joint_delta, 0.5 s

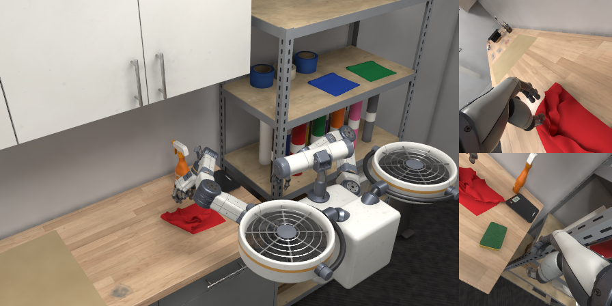R joints 115 41 -76 140 89 -99 96, 317 -71 1060, 0 0 -100, 100 5 0, 32, tips 15 24 125, 23 70 126, 6 70 125, -10 40 66, -22 39 60. L joints 125 39 -121 87 83 -99 112, 503 291 1034, 0 -1 -100, -26 -97 1, 32, tips 15 -23 124, 23 -70 126, 6 -70 125, -10 -40 66, -21 -39 60. Torso joints 529. Camera -921 1076 2326, 68 -48 -55, -58 -81 0

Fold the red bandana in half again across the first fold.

Rt500499499m500500500r500500500l501500499 L482490502542513479588504t500502500i500498500m500498500r500500499l500500500
